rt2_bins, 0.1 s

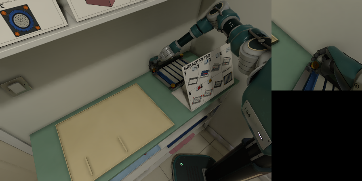R 363 -621 906, 0 0 -100, 70 -72 0, 7, tips -1 31 125, 31 61 126, 7 45 69, -10 42 63, -21 40 56. Base. Camera 416 225 1649, 8 -65 -76, -100 -4 -7

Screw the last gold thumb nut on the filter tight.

0 128 128 128 128 128 128 255 131 132 127 126 124 126 128 128 128 128 128 128 128 128 128 128 128 128
